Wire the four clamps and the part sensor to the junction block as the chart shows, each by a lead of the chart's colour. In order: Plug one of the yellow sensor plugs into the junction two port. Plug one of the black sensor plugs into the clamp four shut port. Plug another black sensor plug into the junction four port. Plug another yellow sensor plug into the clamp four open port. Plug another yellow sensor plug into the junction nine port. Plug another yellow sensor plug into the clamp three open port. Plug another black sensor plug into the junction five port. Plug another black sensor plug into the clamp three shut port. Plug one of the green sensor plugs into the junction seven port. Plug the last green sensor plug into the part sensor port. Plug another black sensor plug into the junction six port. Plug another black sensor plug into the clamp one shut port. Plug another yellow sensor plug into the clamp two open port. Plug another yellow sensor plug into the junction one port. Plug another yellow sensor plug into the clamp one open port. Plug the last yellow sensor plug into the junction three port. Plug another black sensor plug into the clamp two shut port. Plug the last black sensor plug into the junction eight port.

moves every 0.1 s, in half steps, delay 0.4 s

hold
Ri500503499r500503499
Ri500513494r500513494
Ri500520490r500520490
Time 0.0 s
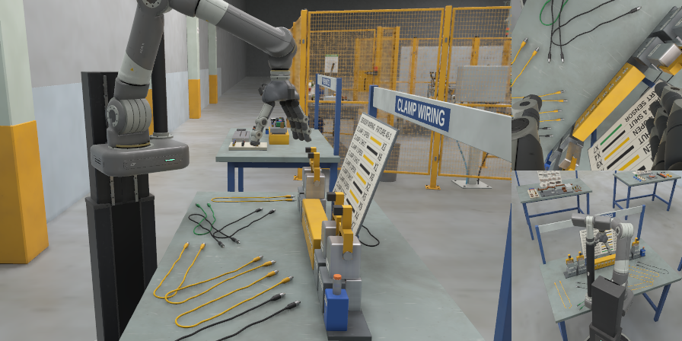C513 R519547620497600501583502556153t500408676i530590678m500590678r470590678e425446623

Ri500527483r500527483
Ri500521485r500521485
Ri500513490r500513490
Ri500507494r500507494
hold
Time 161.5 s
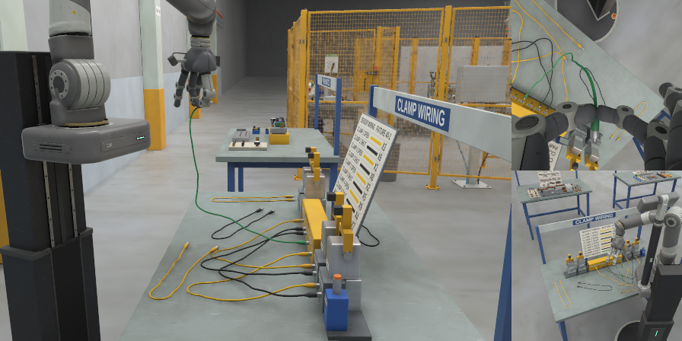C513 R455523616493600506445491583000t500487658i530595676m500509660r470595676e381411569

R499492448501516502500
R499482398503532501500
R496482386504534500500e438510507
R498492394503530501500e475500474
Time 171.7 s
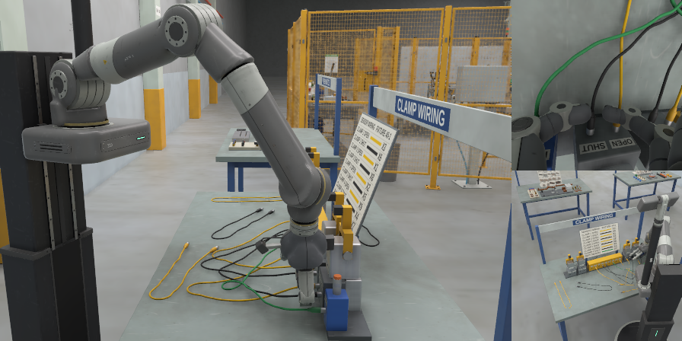C513 R526618500501597524496476597014t500481658i530622659m500517660r470624657e466478505

Rm500495500
Rt500499500i500503497m500495500
Rm500495500
Rm500495500
Rt500503499i500503497m500498498r500499501
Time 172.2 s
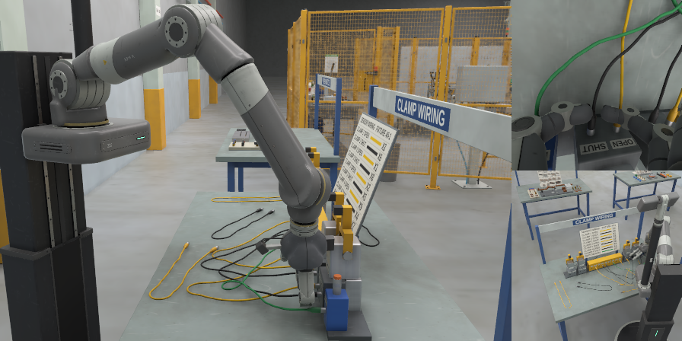C513 R526618499501597524496476597007t500484658i530621660m500514660r470624657e466478505

Rt500504500i500504496m500498500r500501500
Rt500505500i500504496
Rt500501500m500499500
Rt500501498i500502498m500498498r500497503
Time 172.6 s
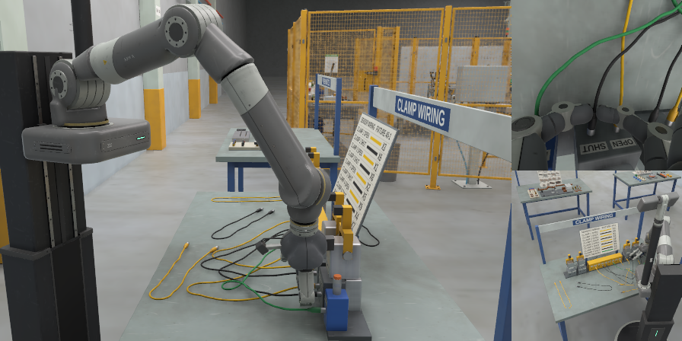C513 R526618500501597524496476597002t500483658i530621660m500508660r470624657e466478505

Rt500502498i500499500m500496498r500496504
Ri500499501r500495504
Rt500503499m500495498r500496504
R503498501500502500500t500505498i500500499m500492496r500497503
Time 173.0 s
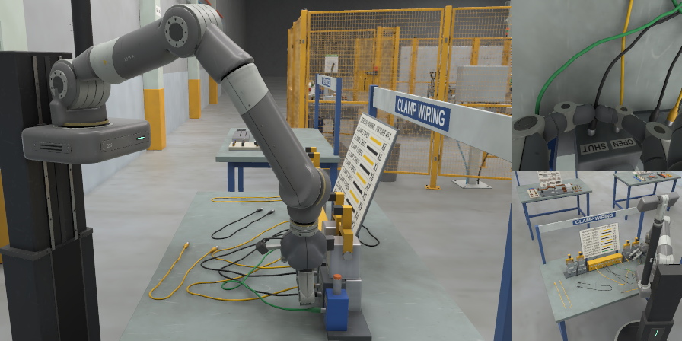C513 R526618499501597524496476597000t500485658i530620661m500508660r470624658e466478505

R503496503t500507496i500496503m500489494r500496503
R506496504500502500500t500508495i500493505m500488493r500494504
R508498503t500510494i500492505m500486491r500494504
R512498502t500511494i500492505m500485490r500497502
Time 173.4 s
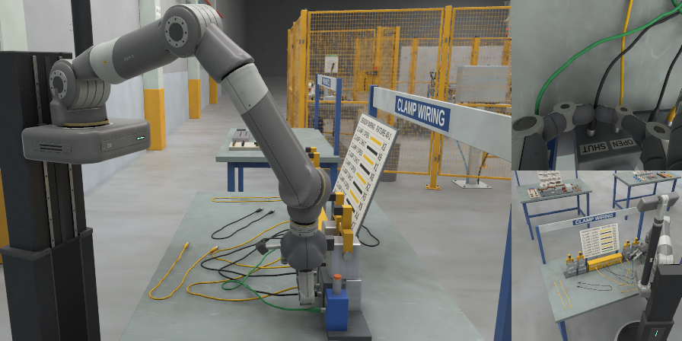C513 R526618500501597524496476597000t500485658i530618663m500506660r470617663e466478505

Rt500512493i500492505m500483489
R514496498t500513492i500492505m500481487
R517496499t500514491m500480486r500503498
R518496501
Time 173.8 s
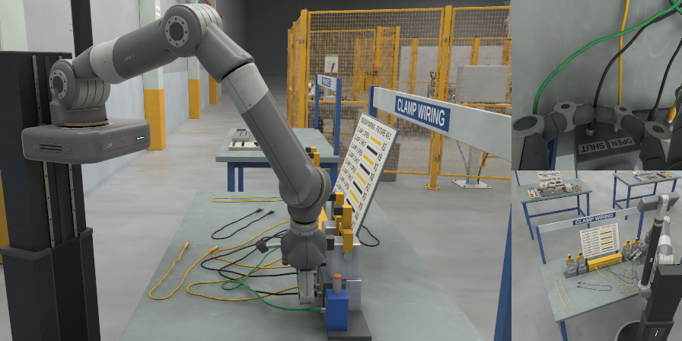C513 R526618500501597524497476597000t500485658i530609669m500506660r470606671e466478506

R520496500
hold
hold
R516496502
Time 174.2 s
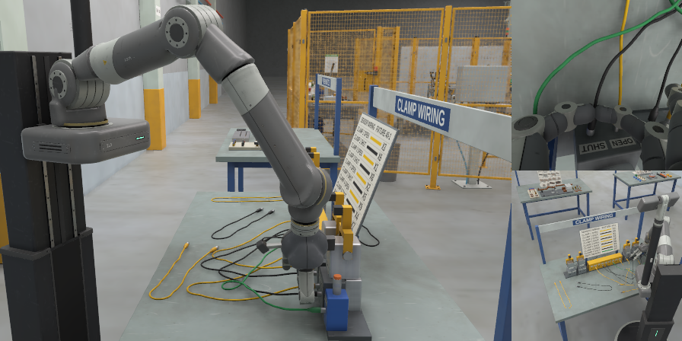C513 R526618500500597524498476597000t500486658i530601674m500506660r470605672e467479506

R512496502
R507496501
R504496500
R503496501
hold
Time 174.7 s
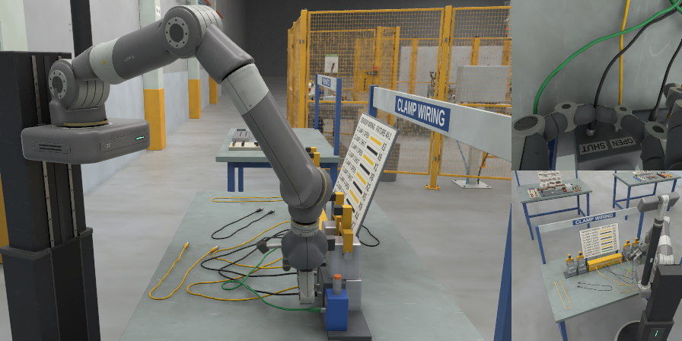C513 R526618500501597524498476597000t500486658i530600674m500506660r470606672e466479505

hold
hold
R506496499
R508496499500502500500
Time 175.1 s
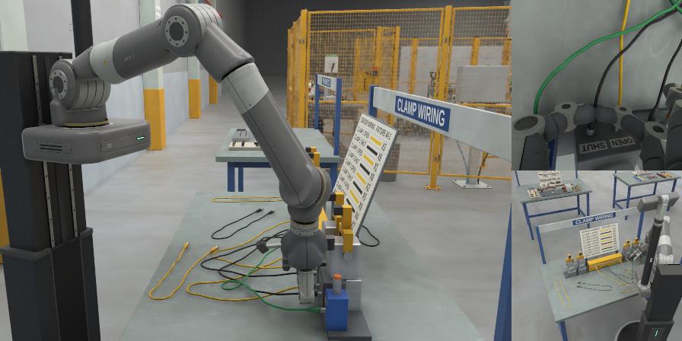C513 R526618500501597524497476597000t500486658i530600674m500506660r470606672e466478505

R510494498
R514494496
R516496497
R517496499
R519496498
R522494499
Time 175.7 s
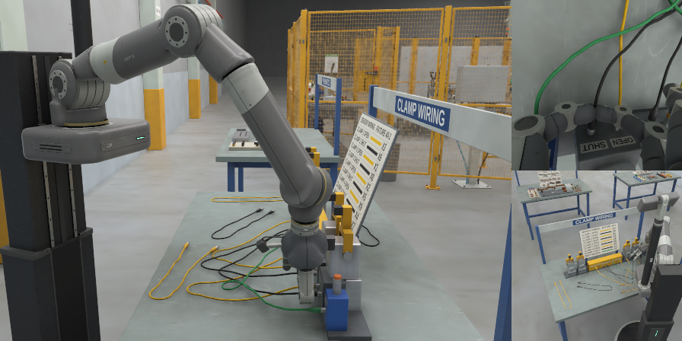C513 R526618500500597524498476597000t500486658i530600674m500506660r470606672e466479505

hold
R520494500
R517494499
R513494499
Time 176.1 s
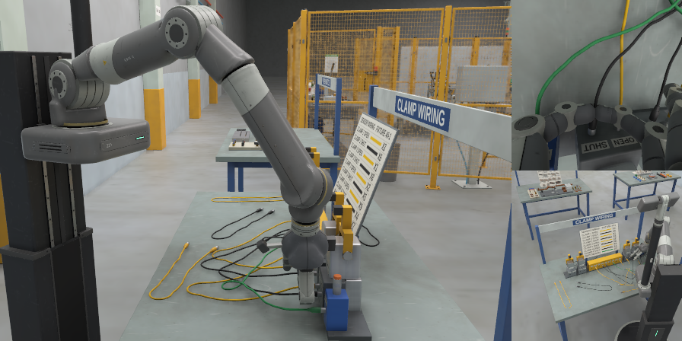C513 R527618499500597524499476597000t500486658i530600674m500507660r470606672e467479505

R509494500
R504494500
hold
R504496500
hold
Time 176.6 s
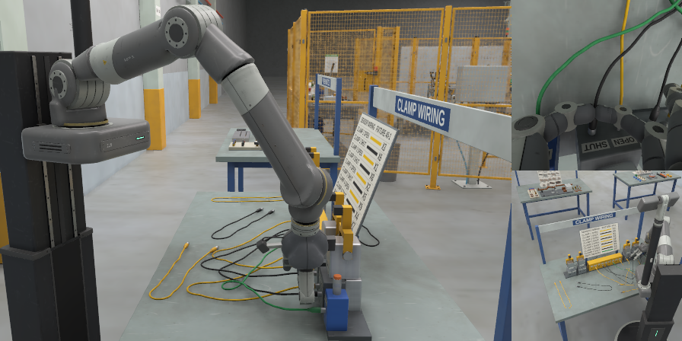C513 R527618499500597524498476597000t500486658i530600674m500507660r470606672e466478505

hold
R500500500500500500500
hold
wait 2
R502496499t500513492i500501499m500480487r500504497
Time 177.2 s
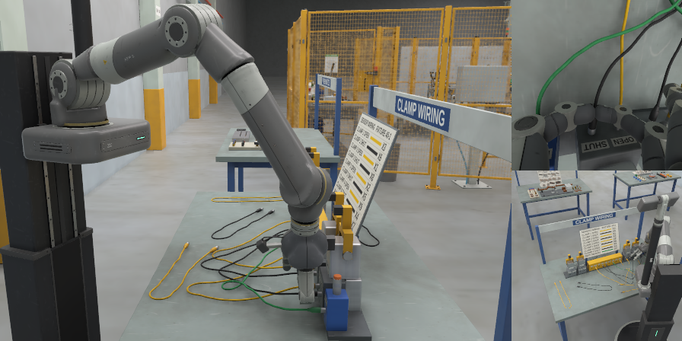C513 R526618499500597524498476597000t500486658i530600674m500507660r470606672e466478505

R504496500500502500500t500507495i500509494m500490492r500505496
R504496500t500499498i500515490m500503497r500514490
Rt500495500i500516489m500509500
R504496500499500498500t500495500i500515489m500510500r500511492
R499494503t500496500i500511491
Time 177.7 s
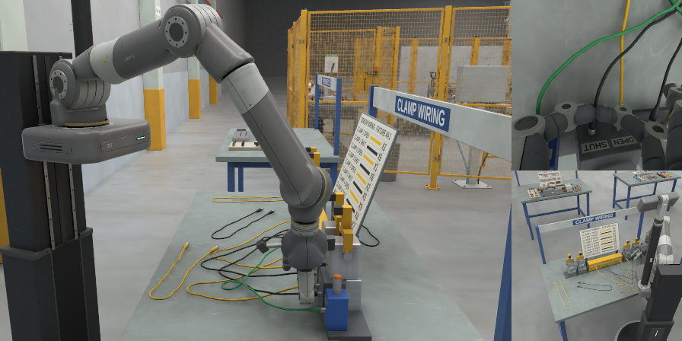C513 R526618499500597524499476597000t500486659i530602673m500507661r470606672e466478505

R487478510m500503501r500505496
R480462524t500499500r500505495
R479462557t500501500r500505495
R483474590t500497500m500503500r500505496
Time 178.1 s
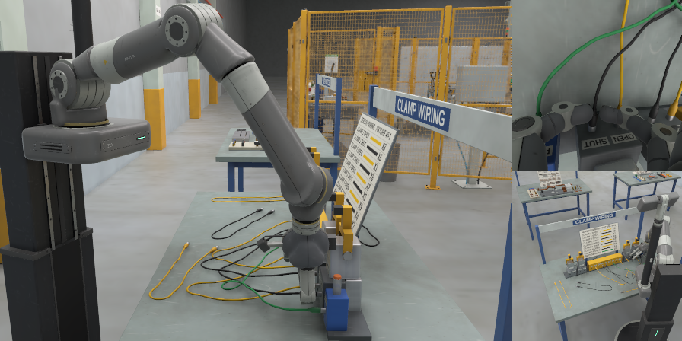C513 R527617499501597524499476597011t500482658i530621660m500516660r470618663e466477505

R487488606498494501500i500501500r500505496
R489496611498488501500
R489498611498484501500r500503497e520480566
R490498613496480502500e520484572
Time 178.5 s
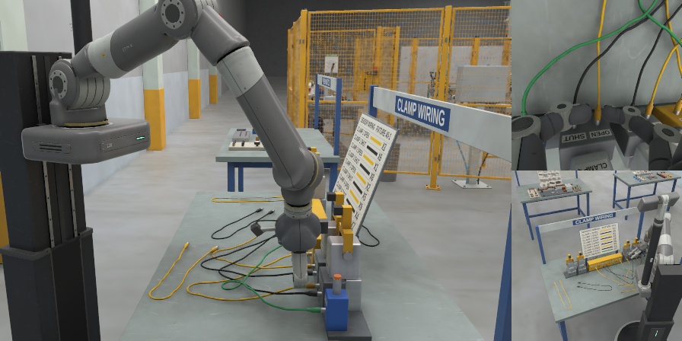C513 R523610511502597524499476597013t500481658i530624657m500517661r470620662e464467510

R491500615496478502500e518488573
R492500612496478502500
R492500612496478500500
R492500612496476500500
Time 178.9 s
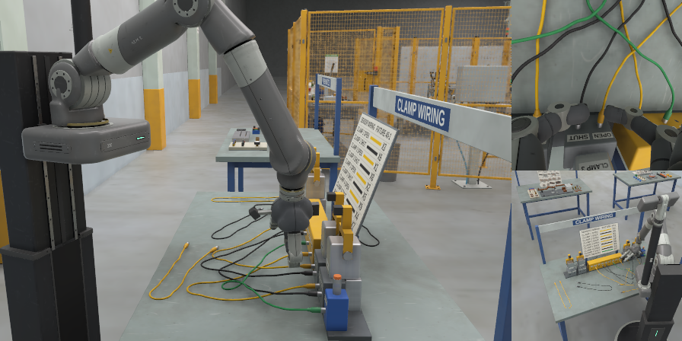C513 R521609536498598521488479597018t500478658i530625657m500520661r470624658e468461524

R491500615496474500500
R491502615495474498500
R491502615495472498500
R493502614496472500500e501506593
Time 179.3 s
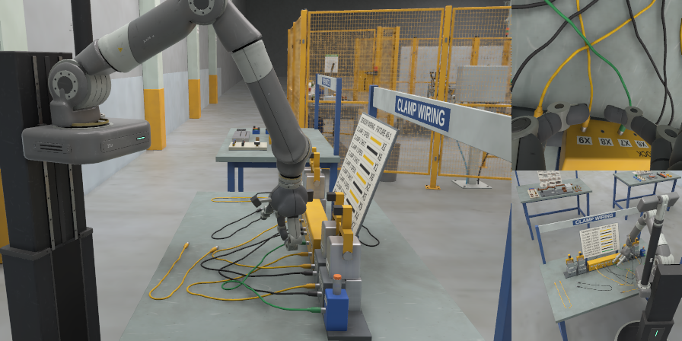C513 R519609562495598517471482594018t500478658i530625657m500520661r470624657e471460541

R492502612495474498500e497508593
R492502612495472498500e494510586
R491500611495472498500
R492498612495474498500
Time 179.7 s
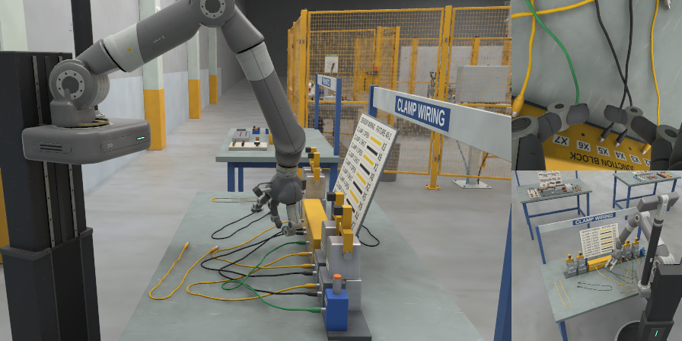C513 R517610587492599512451486586018t500478658i530625657m500520661r470624657e473460560

R490500613497476497500
R490500613496476495500
R490498613496476495500
R488498614497478497500
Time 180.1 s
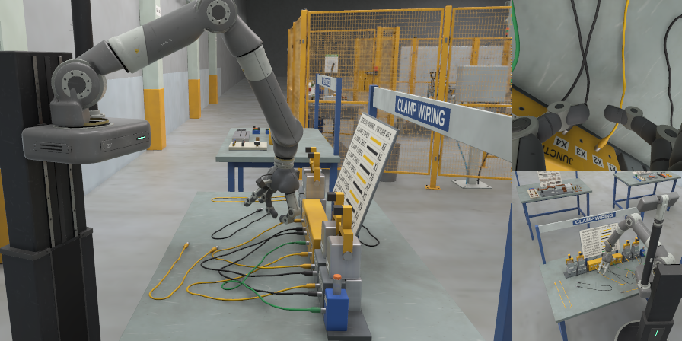C513 R515610612492599506434490575018t500478658i530625657m500520661r470624657e471463579

R490500613498480496500e477532573
R492502612498482496500
R490500613499486498500
R491502609499488498500
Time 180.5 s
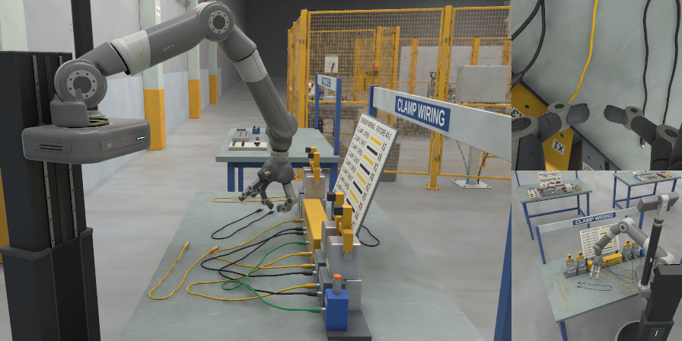C513 R513610638494600502422494562018t500478658i530625657m500520661r470624657e467469595

R492504606
R491508600
R493514575
R497518547
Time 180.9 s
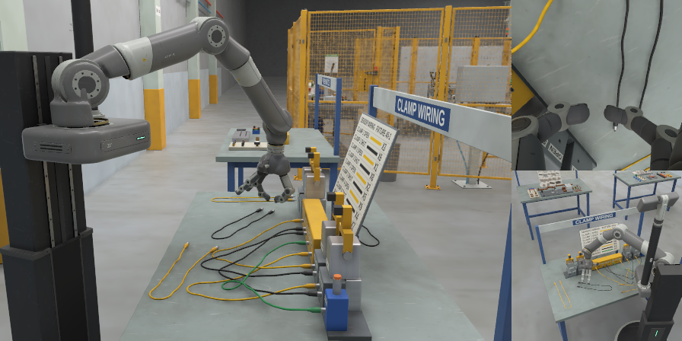C513 R511610662495600500415496552018t500478658i530625657m500520661r470624657e462478610

R499512522
hold
hold
hold
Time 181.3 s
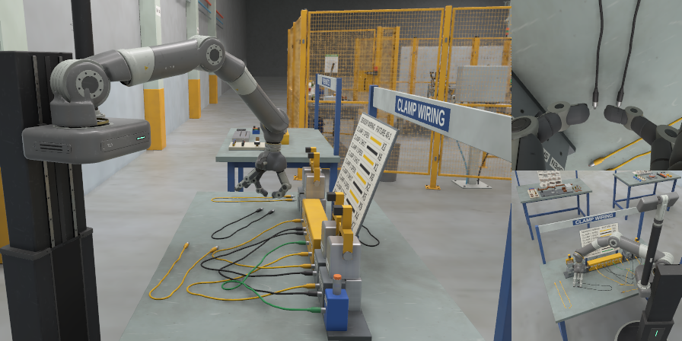C513 R510613680495600499415496552018t500478658i530625657m500520661r470624657e459490618

hold
hold
R497520493
R494542485
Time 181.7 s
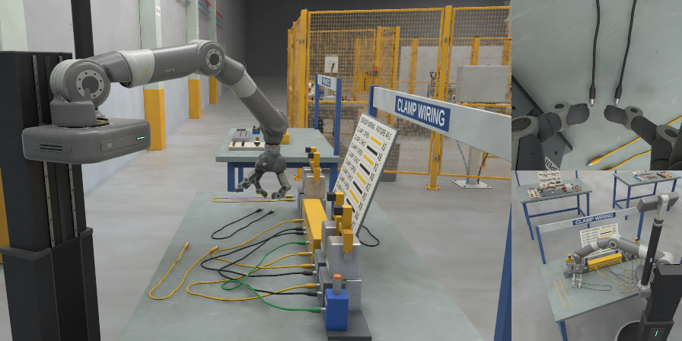C513 R510614680495600500415496552018t500478658i530625657m500520661r470624657e459491619

R493558483500502500500
R497558488
R497548493
R499532498
hold
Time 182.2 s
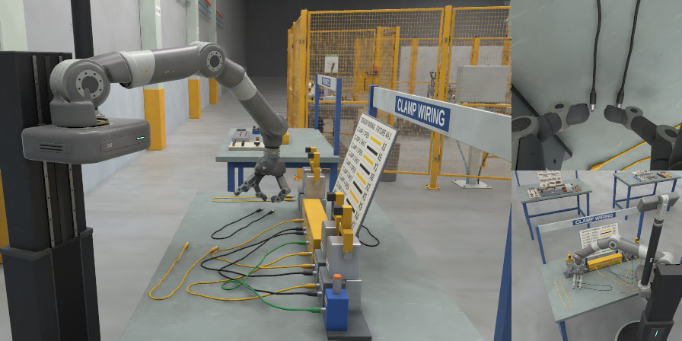C513 R509620678495600500415496552018t500478658i530625657m500520661r470624657e460495618

R500504500
hold
Rt500505500m500495499
hold
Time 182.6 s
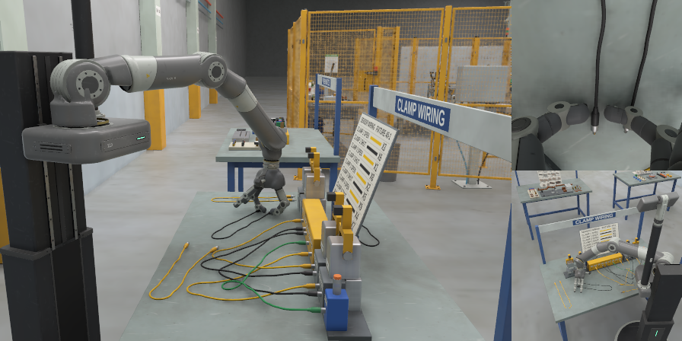C513 R509629677495600500415496553018t500478658i530625657m500520661r470624657e461501619

Rt500505500m500495500
Rt500504500m500495500
Rt500503500m500495500
Rt500503500m500495500
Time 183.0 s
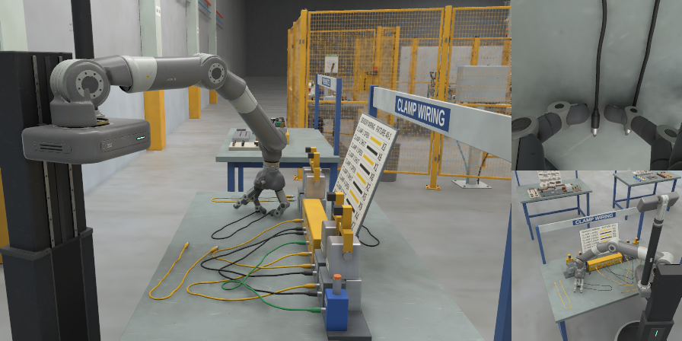C513 R509629677495600500415496552014t500480658i530625657m500517660r470624657e461501619

Rt500504500m500495500
Rt500499500m500499500
Rt500502499i500498501m500496498r500498502
Rt500503498i500495504m500494497r500493506
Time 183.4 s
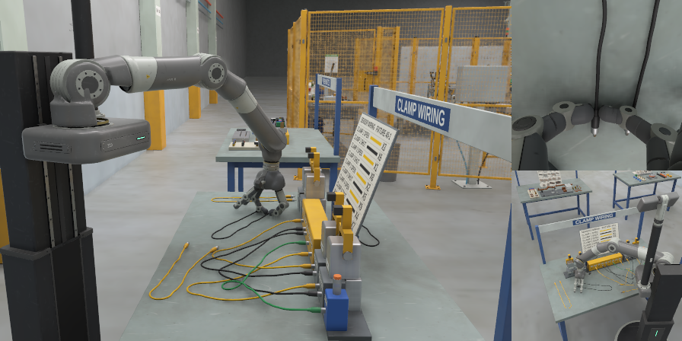C513 R509629677495600500415496552004t500485658i530625657m500511660r470624657e461501619

Ri500493506r500493506
Ri500492506r500492506
Ri500492506r500493505
Ri500493505r500494504
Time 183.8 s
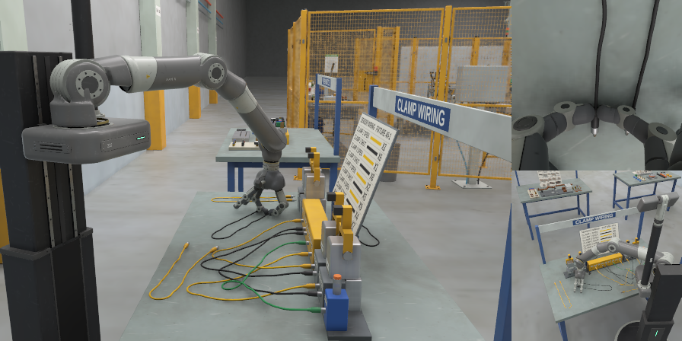C513 R509629677495600500415496552001t500485658i530623658m500510660r470623658e461501619

Ri500494504r500494504
R499496498
R499476498
R499452494t500504498i500498502m500495497r500497502e494454501
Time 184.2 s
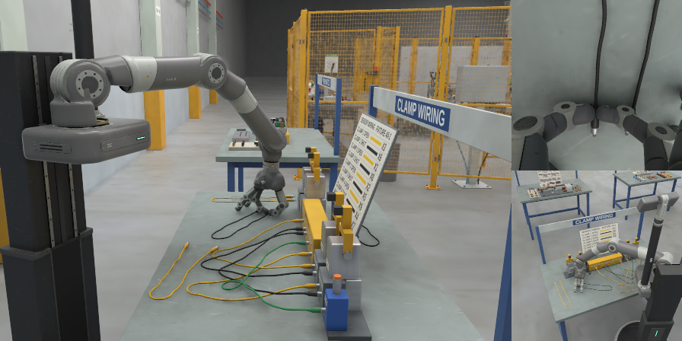C513 R509629677495600500415496552000t500485658i530614665m500509660r470614666e461501619

R501432482500502500500i500496503m500494497r500496503
R500420470498504501500t500504498i500494504m500493496r500494504
R501410456498510501500
R500406445496518502500t500505498i500496502r500495502
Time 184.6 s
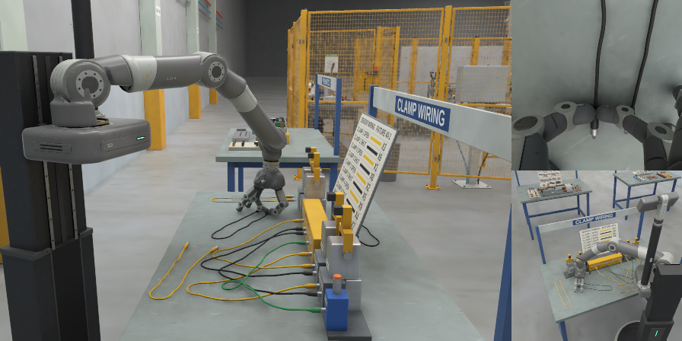C513 R509626677495600500415496552000t500486658i530609668m500508660r470609669e460495618

R501408432494524501500i500496502r500496502
R500412424494528501500i500496502r500496502
R498422416494532502500i500496502r500494502
R499434407493534503500
